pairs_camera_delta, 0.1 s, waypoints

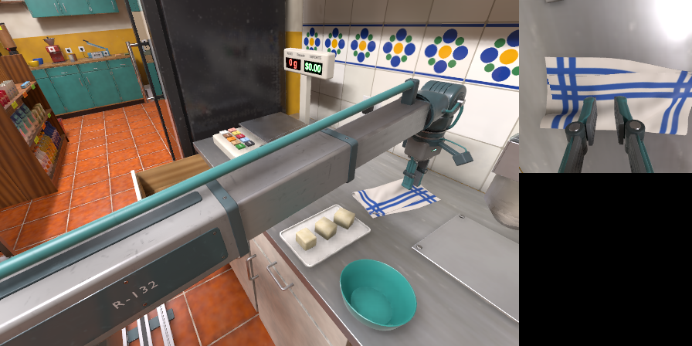R 418 24 668, 7 83 55, -91 27 -30, 20. Base. Camera 1335, -7 -83 -55

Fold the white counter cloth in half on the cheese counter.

position x=-84 y=+6 z=-29 rotation rx=+0.0 ry=-0.2 rz=-0.2 grip=+16 | base forward=+0 left=+1 turn_left=+0.0
